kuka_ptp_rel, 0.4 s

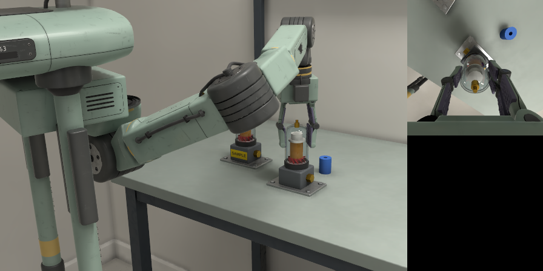R joints 76 113 -73 109 -62 98 -22, 636 -112 118, 0 0 -100, 87 -49 0, 53. Torso joints 581. Base. Camera -176 -1008 511, 50 81 -30, 84 -54 -4

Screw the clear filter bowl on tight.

PTP_REL {A1 -0.41, A2 -0.07, A3 -0.23, A4 -0.13, A5 -0.32, A6 0.16, A7 46.05}
GRIP(47.1)
SET_torso({t1 0.9})
